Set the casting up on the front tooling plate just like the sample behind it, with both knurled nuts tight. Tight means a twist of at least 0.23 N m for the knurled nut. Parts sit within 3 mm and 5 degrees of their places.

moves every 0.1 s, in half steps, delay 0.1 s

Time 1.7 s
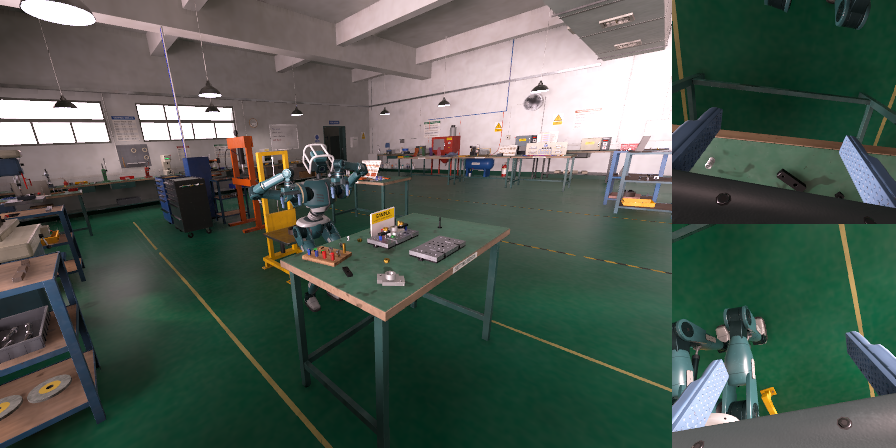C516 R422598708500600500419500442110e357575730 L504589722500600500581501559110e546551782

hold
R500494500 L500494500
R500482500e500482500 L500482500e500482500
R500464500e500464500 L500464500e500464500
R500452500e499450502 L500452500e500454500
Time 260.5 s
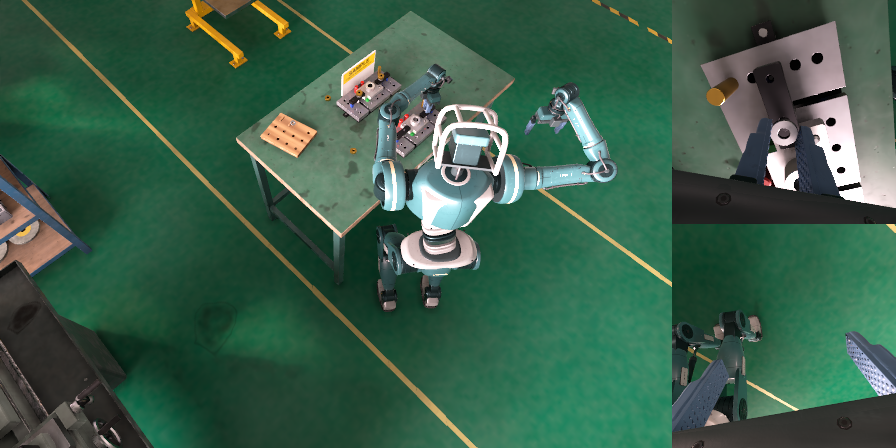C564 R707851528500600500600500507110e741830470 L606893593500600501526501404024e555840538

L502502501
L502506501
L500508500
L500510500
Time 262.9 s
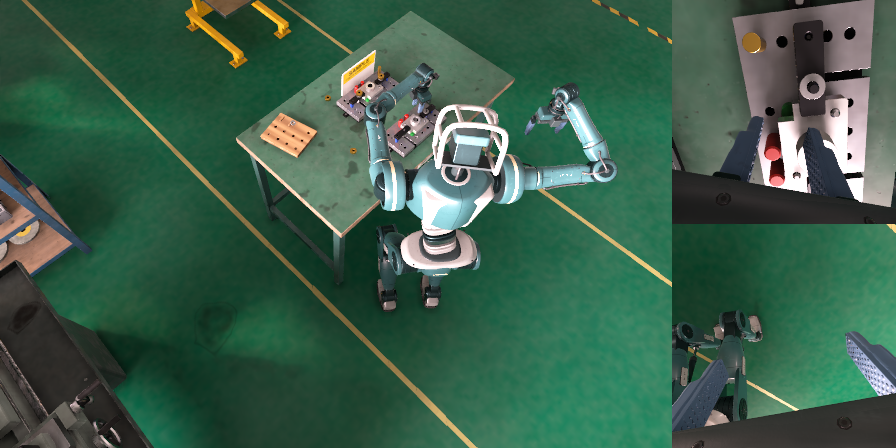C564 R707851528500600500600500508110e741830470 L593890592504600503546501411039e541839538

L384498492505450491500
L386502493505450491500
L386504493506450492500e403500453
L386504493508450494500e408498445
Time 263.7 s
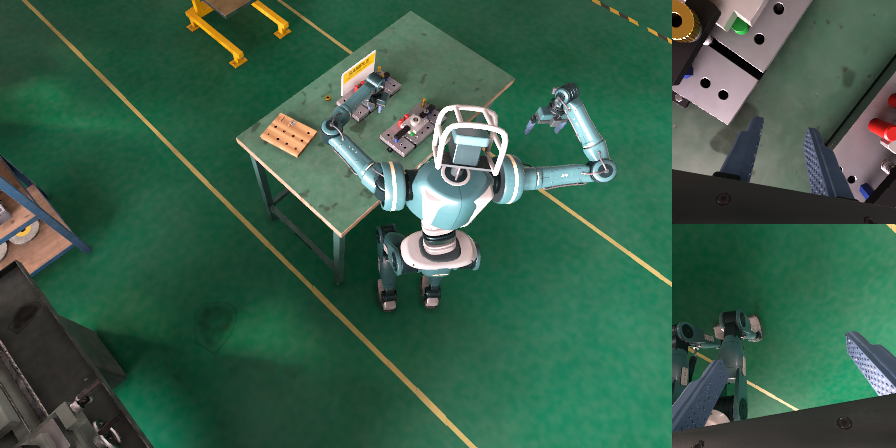C564 R707851528500600500600500507110e741831470 L544891590507598520594500466039e499840519

L385504498508450499500
L383502497510450501500
L382504495510450501500
L379504493510450501500e466500451
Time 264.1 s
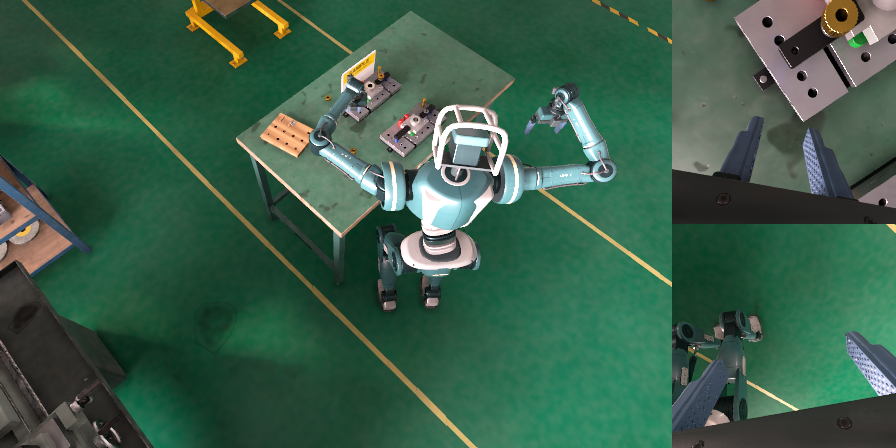C564 R707851528500600500600500507110e741831470 L520892589499596528600501502039e488842507

L379502495512450502500e472500456
L382500495512452505500e478498461
L382504495509452505500
L381506492509450505500
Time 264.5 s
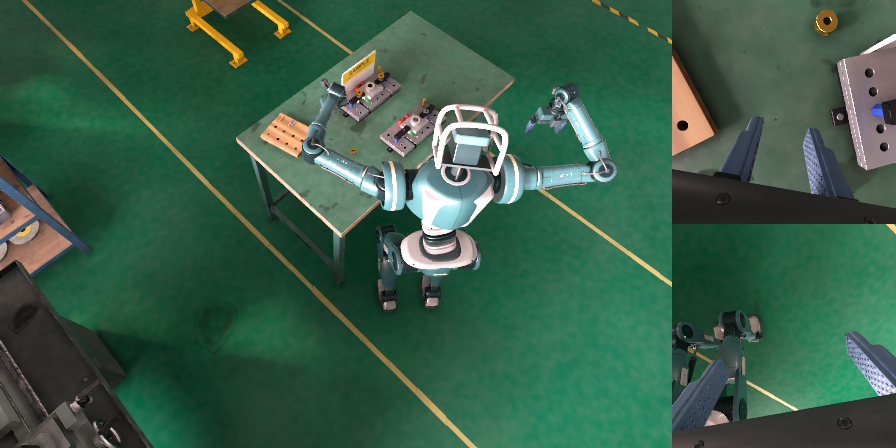C564 R707851528500600500600500508110e741830470 L494892588486593533593500538039e482842498

L379512493511450506500
L376514493509450508500
L380516491506450508500
L388520490506454508500
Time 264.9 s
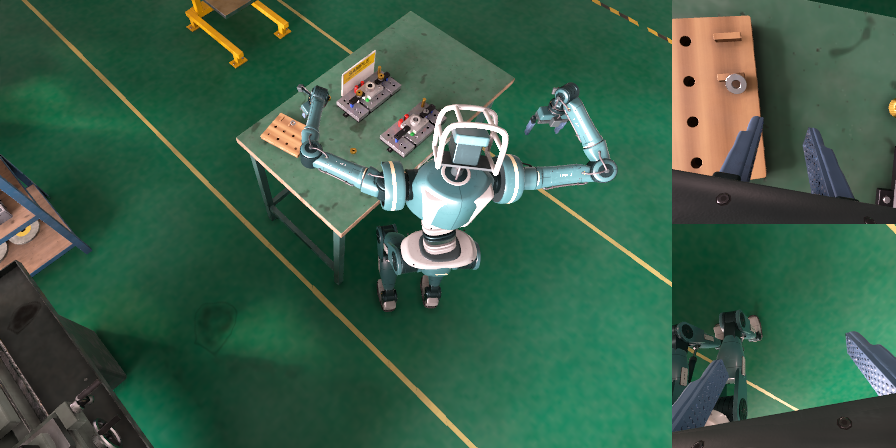C564 R707851528500600500600500508110e741830470 L468895587471590531573500568039e480843494

L414526491506464508500
L445528494503476505500
L476518498
L492506501502496501500
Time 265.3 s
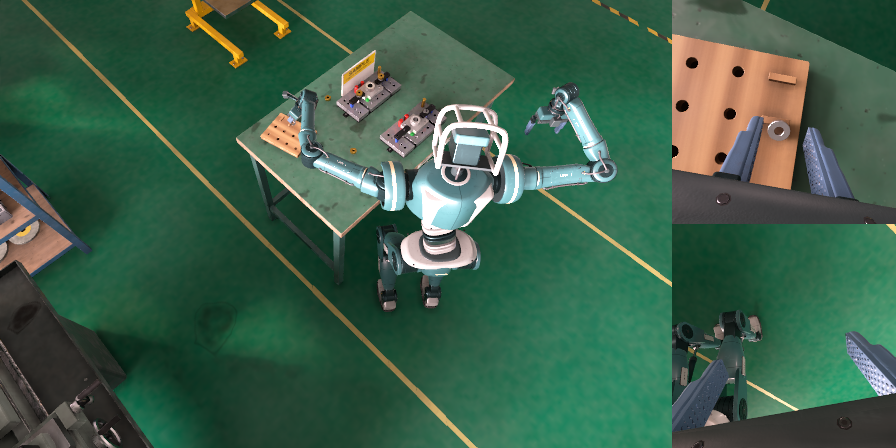C564 R707851528500600500600500508110e741830470 L452900585460588526555500584039e481845496

hold
hold
L501522498
L504540498
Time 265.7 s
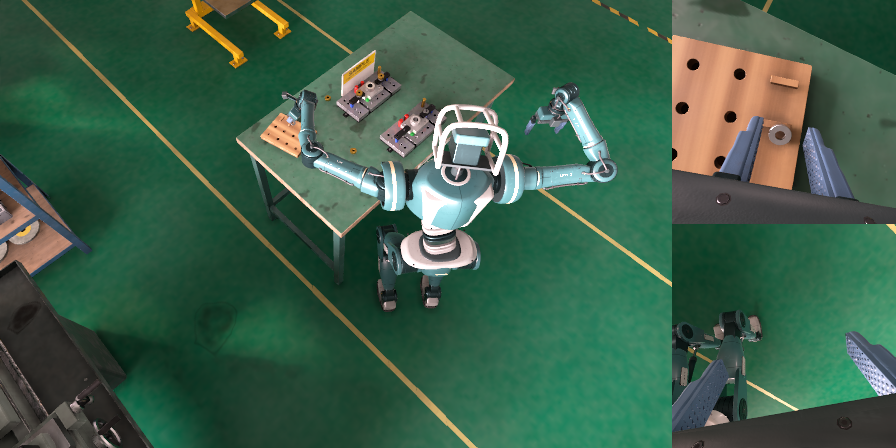C564 R707851528500600500600500508110e741830470 L452900585460588526554500584039e481846496

L506544499
L506534499
L503518500
hold
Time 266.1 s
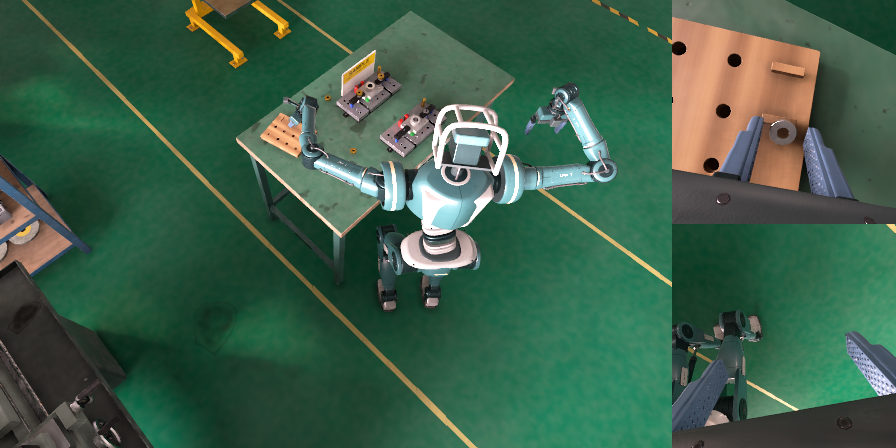C564 R707851528500600500600500508110e741830470 L453909585460588526554500584039e481848496

hold
L500500500498500499461
hold
hold
hold
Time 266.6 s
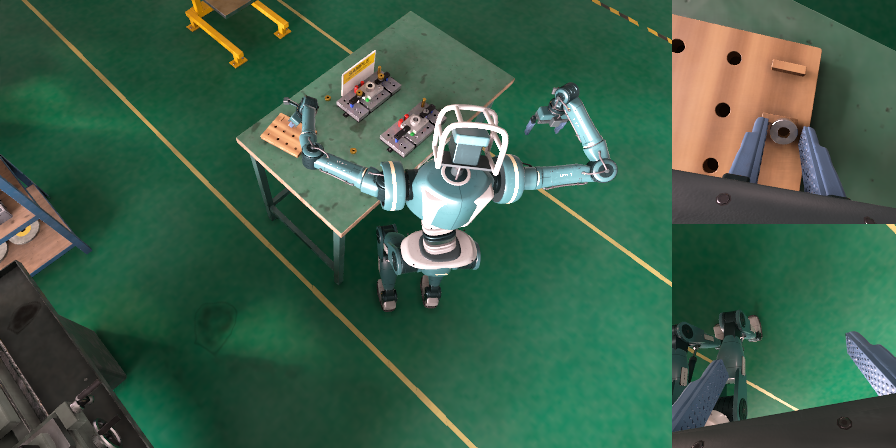C564 R707851528500600500600500508110e741830470 L453909585460588525554500584026e482849497

hold
hold
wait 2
L511480499500502500500e497488495
L528460497498504499500e495478491
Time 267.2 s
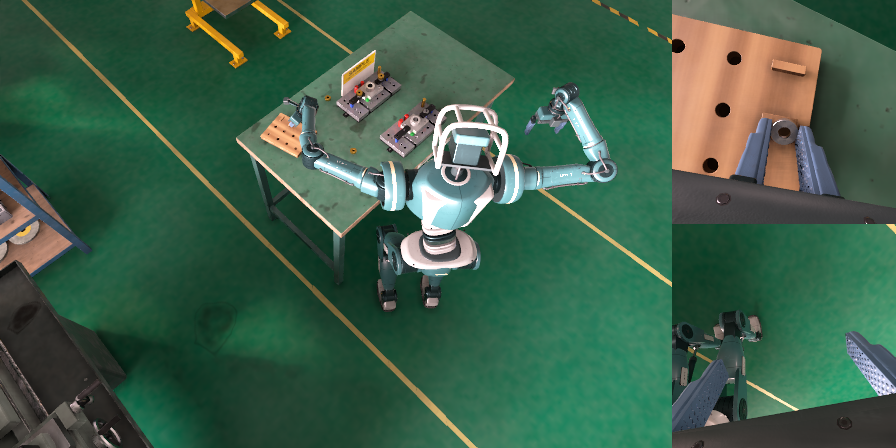C564 R707851528500600500600500508110e741830470 L453909585460588525554500584024e482849497

L560446493497512495500
L588448488494518492500
L607454487491522490500
L613462490491522490500
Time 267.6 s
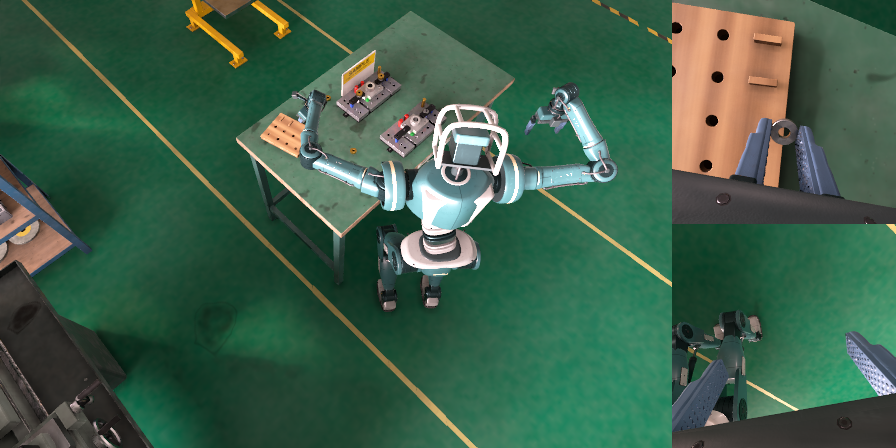C564 R707851528500600500600500508110e741830470 L467898583466590527562500578024e480844494

L617474488489524488500
L618484486489524488500
L617490485488526490500e510490519
L618490484489526491500e512488523
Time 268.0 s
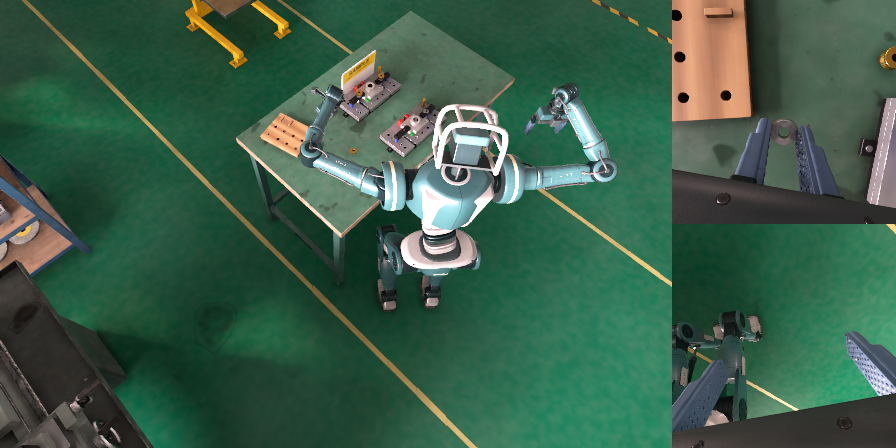C564 R707851528500600500600500508110e741830470 L492893580477594525575501566024e480843495

L616492482489524491500e514490524
L616494482488524490500
L618496484486526491500
L621496483486526491500
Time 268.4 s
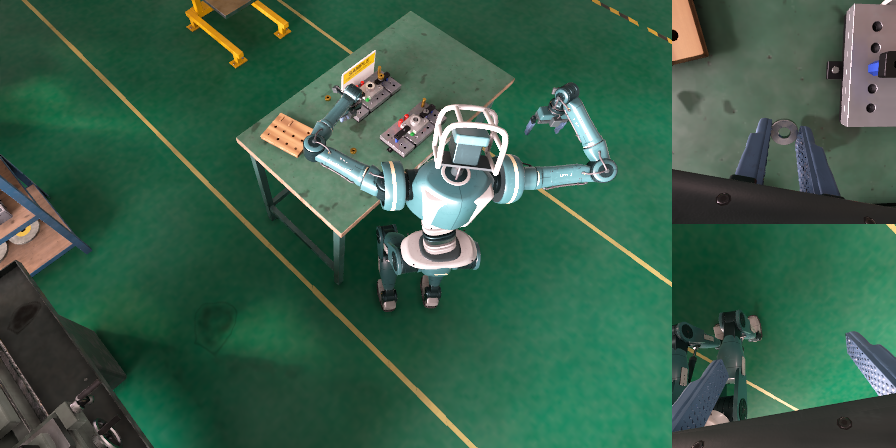C564 R707851528500600500600500507110e741830470 L516891576487597520586501552024e483841500

L621498483487524494500
L618498484487524494500
L616496482487526494500
L615494481487526494500e550488552
